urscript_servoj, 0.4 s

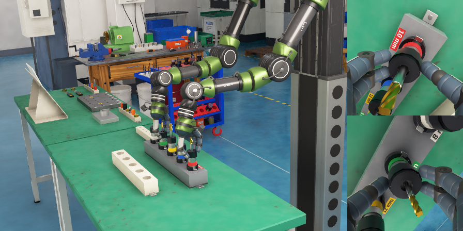R joints -7 24 64 15 -65 145, 627 -143 128, -17 -13 -98, -77 -60 21, 35, tips 0 -28 145, 12 25 147, -12 24 147. L joints -11 26 62 -16 -65 -145, 632 126 129, -20 -7 -98, 92 34 -22, 36, tips 0 27 145, 12 -25 146, -12 -26 146. Torso joints 844. Base. Camera 1397 1587 781, -41 -86 -29, -89 45 -6
servoj([-0.1226, 0.4217, 1.1254, 0.2660, -1.1350, 2.5335]) # right
rq_move(183) # right
set_thumb([0.000, -0.028, 0.145]) # right
set_index([0.012, 0.025, 0.147]) # right
set_middle([-0.012, 0.024, 0.147]) # right
servoj([-0.1931, 0.4517, 1.0813, -0.2741, -1.1279, -2.5279]) # left
rq_move(183) # left
set_thumb([0.000, 0.027, 0.145]) # left
set_index([0.012, -0.025, 0.146]) # left
set_middle([-0.012, -0.026, 0.146]) # left
set_torso([0.844])
set_base([0.000, 0.000, 0.0000])

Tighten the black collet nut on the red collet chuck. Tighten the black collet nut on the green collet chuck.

servoj([-0.1039, 0.4875, 1.0203, 0.4829, -1.5475, 1.4807]) # right
rq_move(169) # right
set_thumb([0.000, -0.031, 0.145]) # right
set_index([0.012, 0.029, 0.147]) # right
set_middle([-0.012, 0.028, 0.147]) # right
servoj([-0.2093, 0.5146, 0.9782, -0.4863, -1.5369, -1.4650]) # left
rq_move(171) # left
set_thumb([0.000, 0.030, 0.145]) # left
set_index([0.012, -0.028, 0.146]) # left
set_middle([-0.012, -0.028, 0.146]) # left
